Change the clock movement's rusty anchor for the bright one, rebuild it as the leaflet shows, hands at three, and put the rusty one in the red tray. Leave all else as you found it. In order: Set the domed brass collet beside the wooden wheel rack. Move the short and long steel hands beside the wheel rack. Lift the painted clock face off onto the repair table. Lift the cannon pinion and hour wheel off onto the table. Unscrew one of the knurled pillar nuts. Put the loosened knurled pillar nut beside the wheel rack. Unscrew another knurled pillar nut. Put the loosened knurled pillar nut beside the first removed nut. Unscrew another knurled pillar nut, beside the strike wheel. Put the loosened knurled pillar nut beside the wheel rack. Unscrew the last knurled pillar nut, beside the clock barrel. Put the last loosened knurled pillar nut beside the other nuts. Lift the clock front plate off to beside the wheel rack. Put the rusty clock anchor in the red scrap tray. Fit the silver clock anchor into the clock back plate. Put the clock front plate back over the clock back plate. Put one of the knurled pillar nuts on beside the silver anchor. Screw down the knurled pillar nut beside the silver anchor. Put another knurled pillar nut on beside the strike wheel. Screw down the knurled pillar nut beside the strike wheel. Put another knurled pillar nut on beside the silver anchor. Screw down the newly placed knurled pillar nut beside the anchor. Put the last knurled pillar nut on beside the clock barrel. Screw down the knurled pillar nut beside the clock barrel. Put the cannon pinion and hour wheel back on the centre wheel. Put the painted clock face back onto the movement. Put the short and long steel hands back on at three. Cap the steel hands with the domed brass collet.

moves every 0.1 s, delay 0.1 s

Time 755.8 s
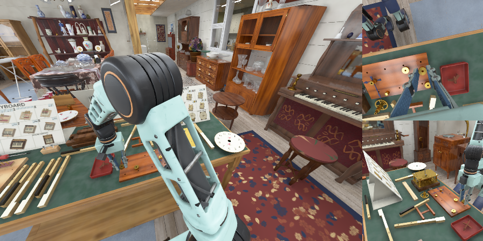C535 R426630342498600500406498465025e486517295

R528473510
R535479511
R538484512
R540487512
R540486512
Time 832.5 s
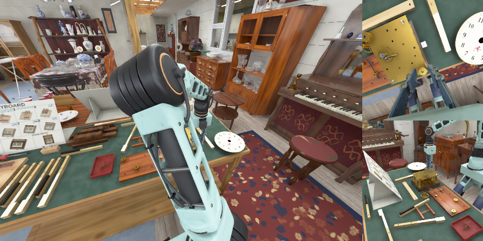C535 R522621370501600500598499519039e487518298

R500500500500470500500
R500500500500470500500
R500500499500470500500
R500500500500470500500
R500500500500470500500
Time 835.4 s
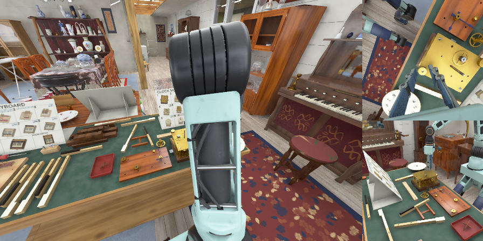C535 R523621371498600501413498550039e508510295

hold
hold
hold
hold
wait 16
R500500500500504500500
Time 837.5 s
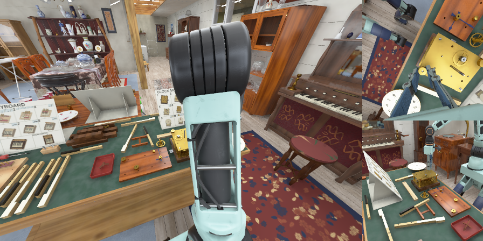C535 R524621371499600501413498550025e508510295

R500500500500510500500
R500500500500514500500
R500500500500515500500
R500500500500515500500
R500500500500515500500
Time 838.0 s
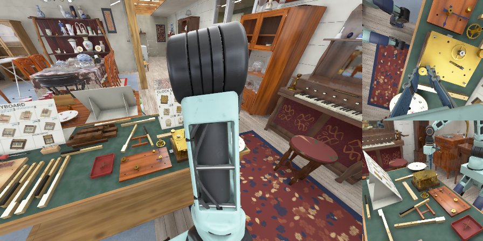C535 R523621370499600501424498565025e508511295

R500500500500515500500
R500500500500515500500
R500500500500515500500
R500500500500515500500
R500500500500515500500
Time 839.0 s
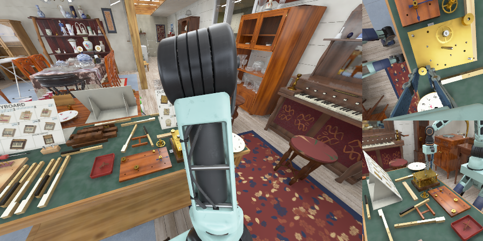C535 R523621370499600501470498595025e505511295

R500500500500515500500
R500500500500515500500
R500500500500511500500
R500500500500505500500
hold
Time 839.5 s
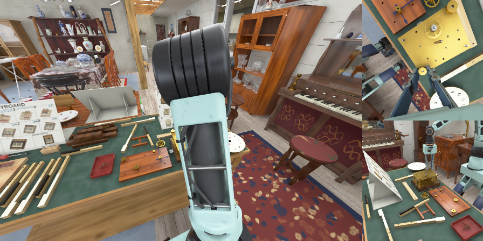C535 R523621370500600501499499600025e504511295

hold
R500500500500508500500
R500500500500523500500
R500500500500533500500
R500500500500537500500
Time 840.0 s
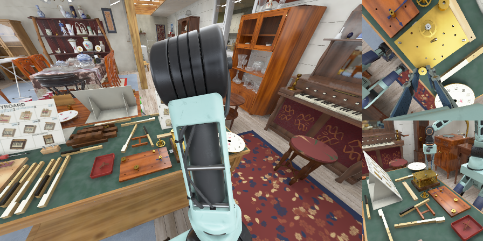C535 R523621370500600501510499600025e503512295

R500500500500537500500
R500500500500536500500
R500500500500536500500
R500500500500536500500
R500500500500537500500
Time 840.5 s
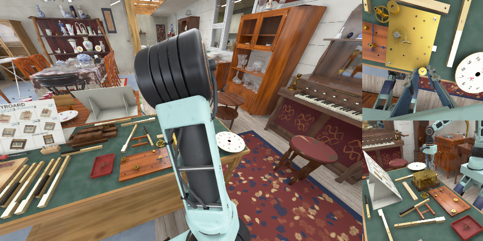C535 R522621370501600501576499565025e497513296

R500500500500537500500
R500500500500536500500
R500500500500536500500
R500500500500533500500
R500500500500527500500
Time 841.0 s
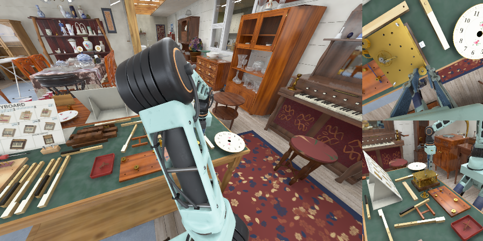C535 R522621370501600501600499509025e490516297

R500500500500522500500
R500500500500522500500
R500500499500522500500
R500500500500518500500
R500500500500510500500
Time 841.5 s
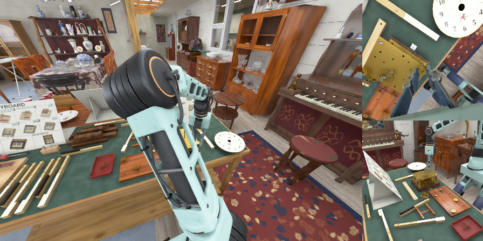C535 R522621371502600500591499458025e484519298

hold
hold
R500500500500500500515
R500500500500500500514
hold
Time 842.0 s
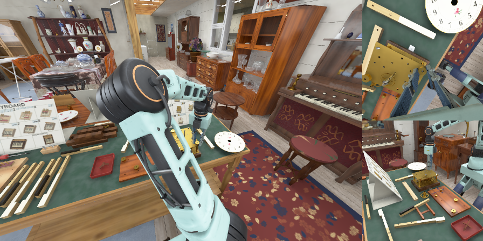C535 R522621371501600500587499450025e479522300

hold
hold
hold
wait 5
R500500500500496500500
R500500500500486500500
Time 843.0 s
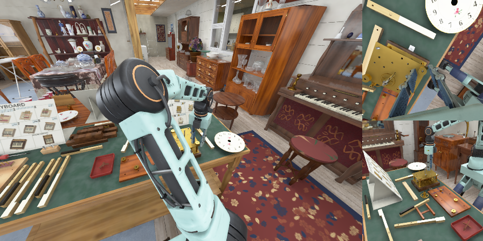C535 R522621371501600500587499450039e479522300

R500500500500478500500
R500500500500475500500
R500500500500475500500
R500499500500475500500
R500499500500475500500
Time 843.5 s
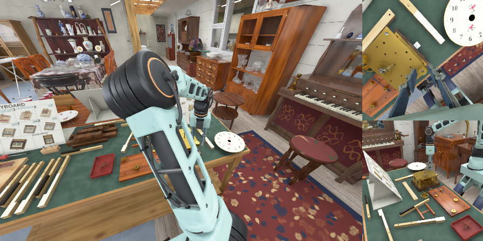C535 R522621371501600500599499486039e484519298

R500500500500475500500
R500500501500475500500
R501500501500479500500
R500500500500489500500
hold
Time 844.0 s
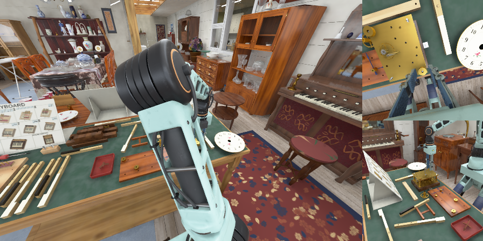C535 R522621371501600501595499532039e491516297

hold
hold
hold
R500500499
hold
hold
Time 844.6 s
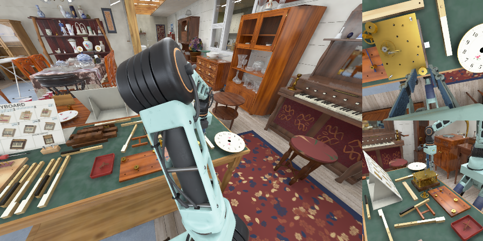C535 R522621370501600501594499535039e491516297

hold
R500500500500500500461
hold
hold
R500500500
hold
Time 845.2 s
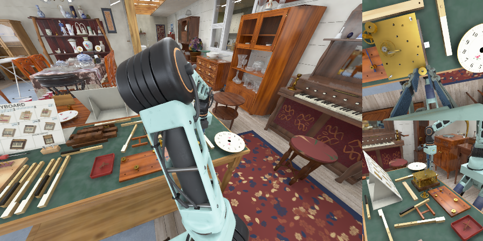C535 R522621370501600501594498534025e491516297

hold
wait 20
R500500500500501500500
R500500500500505500500
R500500500500509500500
R500500500500509500500
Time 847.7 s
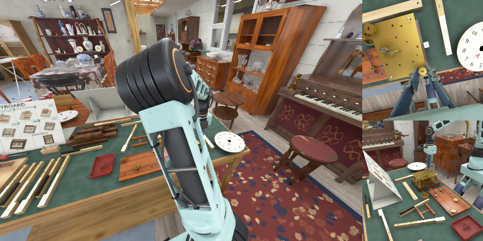C535 R522621370502600501595498532024e491516297

R500500500500507500500
R500500500500505500500
R500500500500504500500
R500500500500504500500
R500500500500504501500
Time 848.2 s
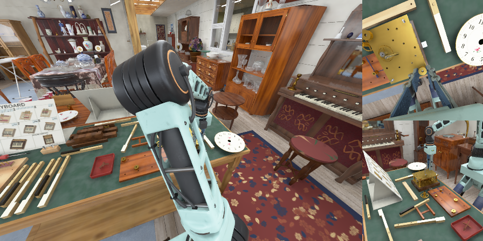C535 R522621370502600501598498521024e489516297

R500500500500505500500
R500500500500505500500
R500500500500504500500
R500500500500499500500
hold
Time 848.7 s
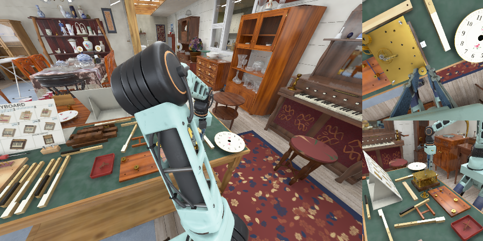C535 R522621370502600500599498515024e489517297

hold
hold
hold
R500500500500500500515
hold
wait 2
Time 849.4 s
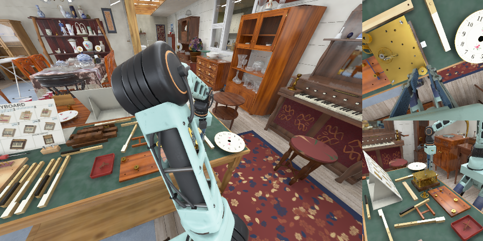C535 R522621370501600500599498517037e489517297

hold
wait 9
R500496500500500500503
R500491500
R500485500
R500480500500499500500
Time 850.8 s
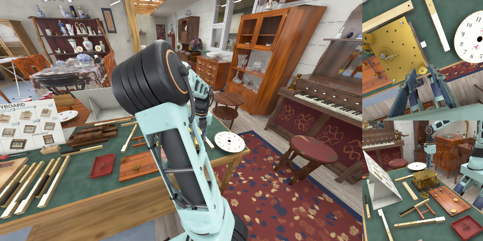C535 R522619370502600501599498517042e489516296

R499475500500496500500
R496473499500493500500
R489474496500489500500
R480479494499485500500
R474488492499484500500
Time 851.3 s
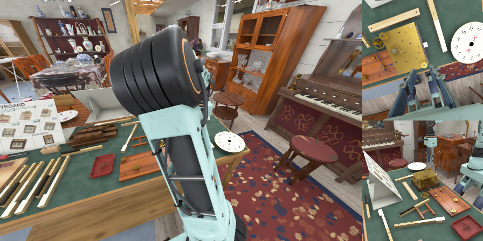C535 R521607370502600501597498525042e494512289

R469496492500484500500
R468500492500484500500
R467500492500483500500
R467500492499484500500
R468501492499484501500
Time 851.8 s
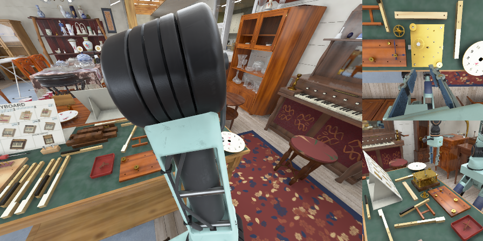C535 R505602366502600502585498553042e497509281

R467503492500483501500
R468503492500484500500
R467503492500484500500
R467503493500484501500
R468505493500484501500
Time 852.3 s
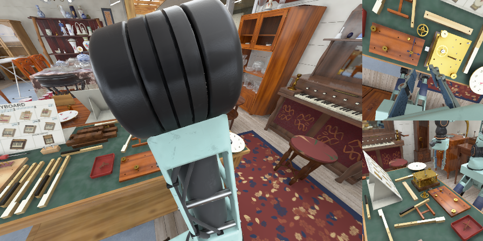C535 R487603361502600502564498577042e497509278

R466507495500484500500
R465508497500484500500
R467509498500484501500
R468509499500484501500
R468509501500484500500
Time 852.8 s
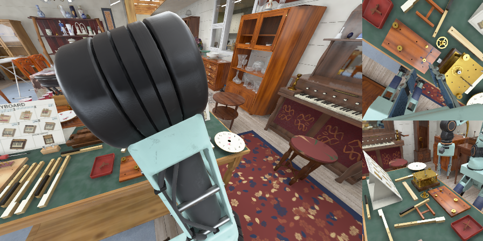C535 R467607358501600502534498594042e490511278

R468510501500483500500
R468510501500483501500
R468509500500484501500
R468510498500484501500
R468510498500484501500
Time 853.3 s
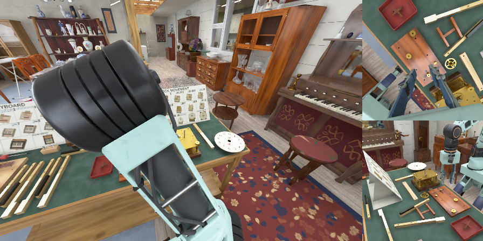C535 R449613358500600502503498600042e480516282

R469509500500484500500
R468510500500484500500e481512504
R468511499500484501500
R469511499500484501500
R470512500501484501500
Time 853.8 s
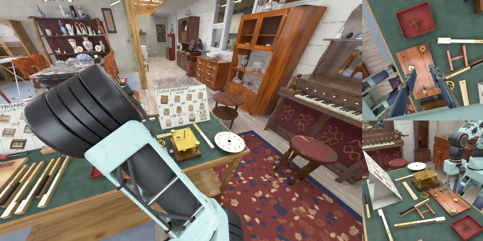C535 R434618358500600501475499597042e471522285

R472516500501485501500
R477521500500487500500
R486523501500492500500
R493523500
R498520499
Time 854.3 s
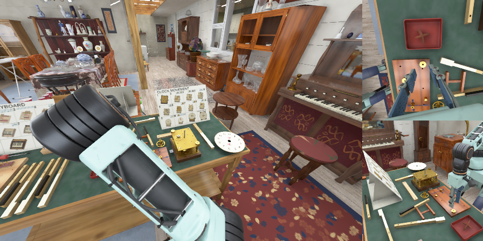C535 R419628358500600501449499586042e463530289

R500516500
R500510500
R500506500
R500503500
hold
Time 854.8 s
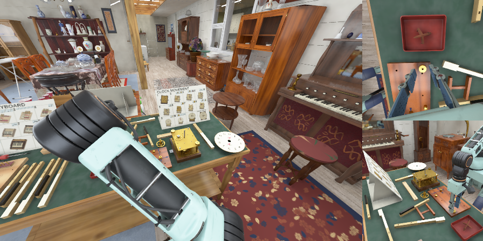C535 R418636358499600501449499586042e461532290

hold
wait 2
R500503500
R501506500
R501507500
R500507500
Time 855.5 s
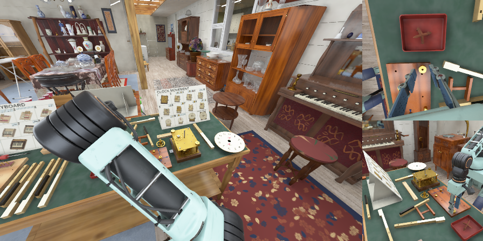C535 R418638358499600502449498586042e460533291

R500507500
R500506500
R500504500
hold
hold
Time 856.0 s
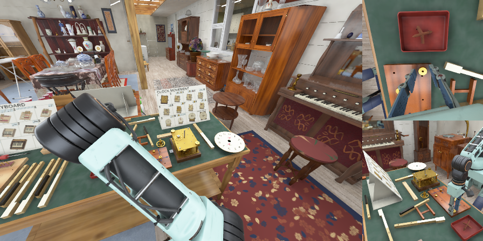C535 R418641358499600501449498586042e459534291

hold
R500499501500500500472
hold
R500500500
hold
hold
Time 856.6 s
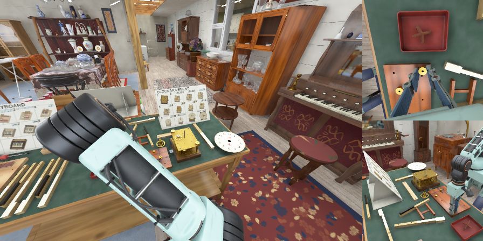C535 R418641358499600501449498586025e459534291

hold
hold
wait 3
R500495500
R500488500
R500481501
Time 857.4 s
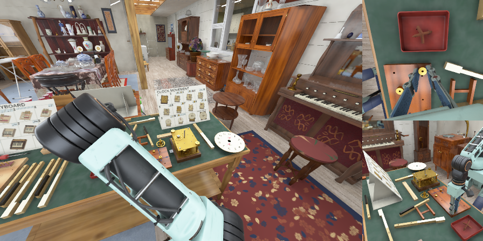C535 R418640358499600501449498586024e460533291

R501476501500499500500
R503471502500493500500
R508469505500487500500
R517470511500484500500
R525473515499483500500
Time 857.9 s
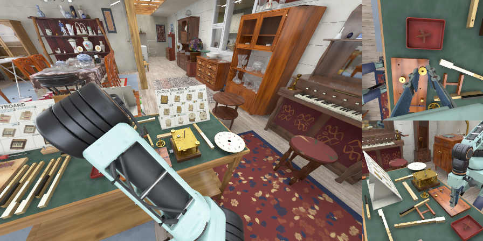C535 R419628359499600502443498582024e465528290

R531478519499484500500e517491507
R534482521500484500500
R536484522500483500500
R536485523500483499500
R536485523500483499500
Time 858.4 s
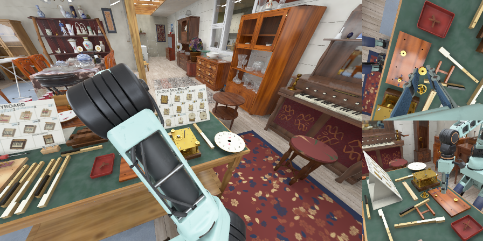C535 R437614370498600501418498557024e475522294

R535485521500483500500
R535486520500484500500
R536488520500484499500
R538491520500483499500
R540494519500483500500
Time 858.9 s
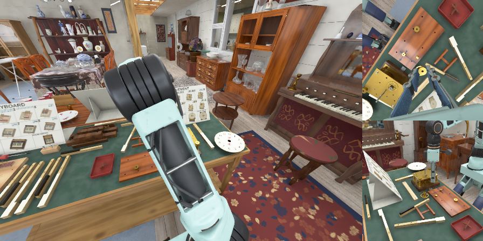C535 R455607381498600500405498531024e484520301

R540496518500484500500
R541498518501484500500
R542499518501483500500
R542500516500483499500e511502512
R542501517500483499500
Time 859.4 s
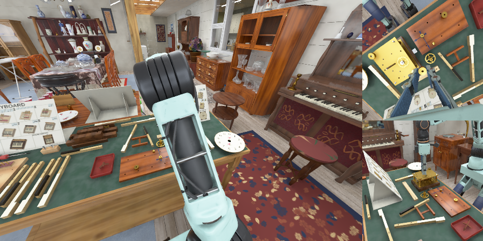C535 R480604392498600500400498496024e493519307

R541501517500484500500
R542500517500485500500
R541500517501487500500
R536505515501493499500
R532511512
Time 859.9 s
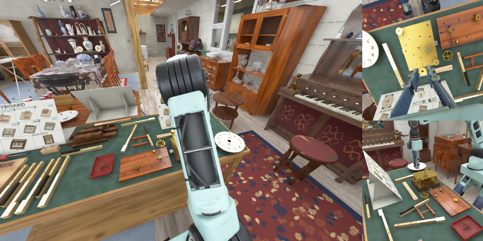C535 R503605402498600499406498467024e501522315

R520518508
R510522504500500500500
R502520501
R501516499
R499509499
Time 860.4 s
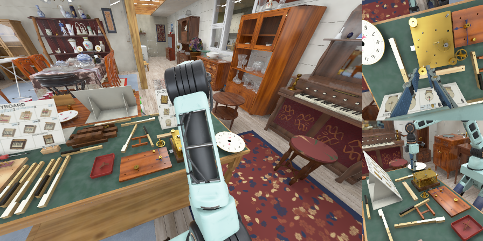C535 R513614406498600499406498465024e503525320

R499505500
hold
hold
hold
hold
hold
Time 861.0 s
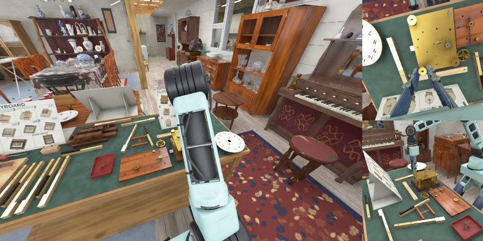C535 R513617405498600499406498465024e503525321

R499500500
R499501501
R499502501
R499501500
R499501499
R499501500
R500502501
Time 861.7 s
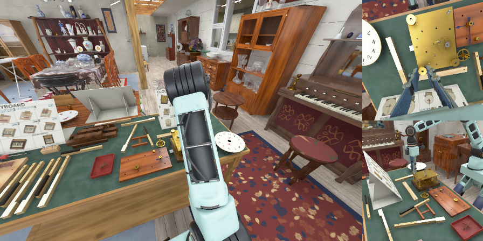C535 R512617406498600499406498465024e503525321

R500502500
hold
R500501500
hold
R500502500
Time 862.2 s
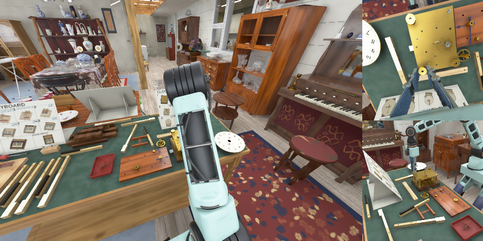C535 R512618406499600499406498465024e503526321

R500503500
Re497502501
R500502500
hold
R500501499
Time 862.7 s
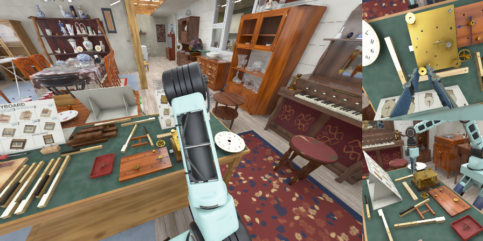C535 R512619406499600499406498465024e502526321

R499501500
hold
R500500500
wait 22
R499500500500501500500
R499500500500507500500
R499500500500513500500
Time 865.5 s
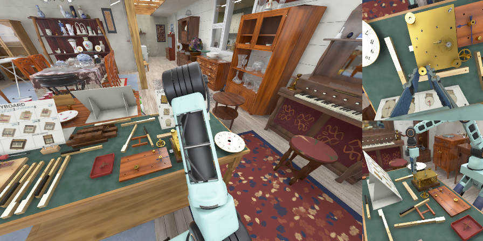C535 R512619406499600499406498466023e502526321

R499500500500515500500
R499500500500515500500
R500500500500515500500
R500500500500515500500
R499500500500515500500
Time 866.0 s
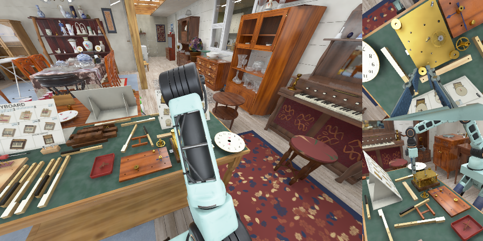C535 R512619405498600500400498492023e500527321

R499500500500515500500
R499500500500515500500
R500500500500515500500
R500500500500515500500
R500500500500515500500
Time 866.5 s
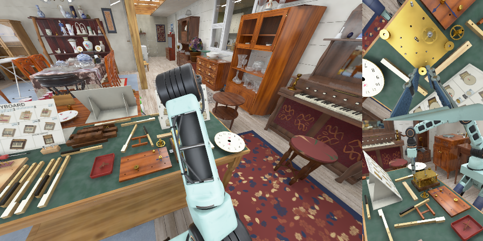C535 R512620405498600500403498524023e499527321

R500500500500515500500
R500500499500515500500
R500500499500515500500
R499500500500515500500
R499500500500515500500
